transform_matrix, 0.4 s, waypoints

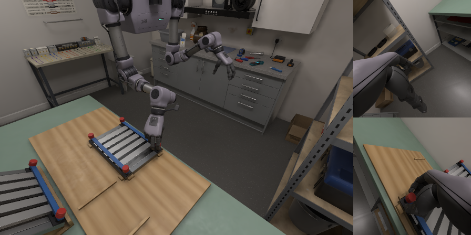R 443 -333 68, -1 1 -100, 50 -87 -1, 32, tips 15 24 124, 23 71 125, 5 71 125, -11 40 62, -27 39 55. L 410 261 214, 0 0 -100, -100 0 0, 96, tips 15 12 123, 26 -105 124, 5 -106 125, -16 -106 122, -40 -102 103. Base. Camera 870 -701 634, -53 61 -60, 75 66 2
right matrix: 0.867 0.497 -0.014 0.443 0.498 -0.867 0.007 -0.333 -0.009 -0.013 -1.000 0.068; gripper: 0.032; thumb: 0.015 0.024 0.124; index: 0.023 0.071 0.125; middle: 0.005 0.071 0.125; ring: -0.011 0.040 0.062; little: -0.027 0.039 0.055
left matrix: 0.000 -1.000 -0.001 0.410 -1.000 0.000 -0.001 0.261 0.001 0.001 -1.000 0.214; gripper: 0.096; thumb: 0.015 0.012 0.123; index: 0.026 -0.105 0.124; middle: 0.005 -0.106 0.125; ring: -0.016 -0.106 0.122; little: -0.040 -0.102 0.103
base: 0.000 0.000 0.000

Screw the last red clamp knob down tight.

right matrix: 0.135 0.991 -0.003 0.443 0.991 -0.135 0.003 -0.333 0.003 -0.003 -1.000 0.069; gripper: 0.031; index: 0.023 0.070 0.125; middle: 0.005 0.070 0.125; ring: -0.011 0.040 0.066; little: -0.027 0.038 0.059
left matrix: 0.000 -1.000 0.000 0.410 -1.000 0.000 0.000 0.260 0.000 0.000 -1.000 0.214
